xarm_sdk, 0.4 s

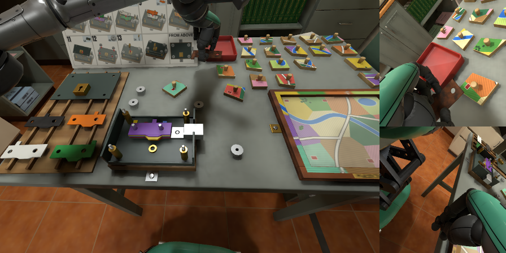R 296 -260 852, -1 0 -100, -2 100 0, 0, tips 15 59 118, 24 48 125, 5 40 120, -10 42 60, -21 41 54. L 678 11 849, 0 0 -100, -94 35 0, 14, tips 17 -26 106, 17 -66 108, 6 -44 68, -10 -41 61, -22 -41 55. Base. Head 6 34. Camera 233 10 1106, 59 9 -81, 10 -99 -4
right.set_servo_cartesian([296.3, -260.3, 852.2, -179.7, -0.3, -178.6])
right.set_gripper_position(0)
right.move_thumb(14.7, 59.3, 117.8)
right.move_index(24.0, 47.6, 124.7)
right.move_middle(5.1, 39.6, 119.8)
right.move_ring(-9.8, 41.5, 59.8)
right.move_little(-20.9, 40.9, 53.9)
left.set_servo_cartesian([677.8, 10.8, 849.1, 179.8, -0.3, -110.6])
left.set_gripper_position(124)
left.move_thumb(17.0, -26.0, 105.9)
left.move_index(17.3, -66.5, 107.6)
left.move_middle(6.3, -43.7, 68.3)
left.move_ring(-9.9, -41.3, 60.6)
left.move_little(-21.6, -40.7, 54.6)
base.move(0.0, 0.0, 0.0)
head.move(6.3, 33.9)

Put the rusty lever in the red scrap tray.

right.set_servo_cartesian([296.0, -260.3, 852.4, -179.8, -0.3, -178.6])
right.move_thumb(15.9, 54.9, 119.9)
right.move_index(22.0, 43.5, 122.9)
right.move_middle(6.0, 44.7, 122.9)
right.move_ring(-9.9, 41.5, 60.0)
right.move_little(-21.1, 41.0, 53.5)
left.set_servo_cartesian([727.8, -7.3, 844.2, 179.9, -0.2, -106.0])
left.set_gripper_position(101)
left.move_thumb(16.6, -27.4, 104.5)
left.move_index(17.4, -63.7, 106.7)
left.move_middle(6.3, -43.7, 68.4)
left.move_ring(-10.0, -41.2, 60.6)
left.move_little(-20.9, -40.6, 53.9)
base.move(-0.1, 0.0, 0.0)
